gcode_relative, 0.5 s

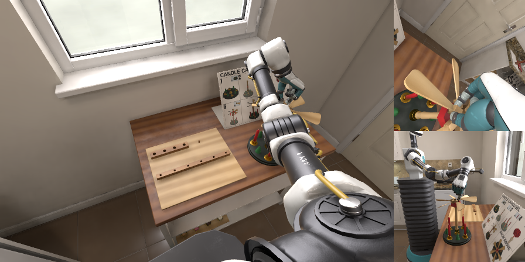R 418 -624 1060, -18 15 -97, -35 -93 -8, 0, tips 15 37 125, 16 60 126, 6 45 63, -10 43 56, -22 42 51. Base. Head -28 49. Camera 61 -43 1560, 58 -31 -75, -47 -88 0

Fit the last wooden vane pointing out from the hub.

G91 G1 X0.3 Y0.8 Z-15.0 A-0.8 B0.0 C0.0 S0.0
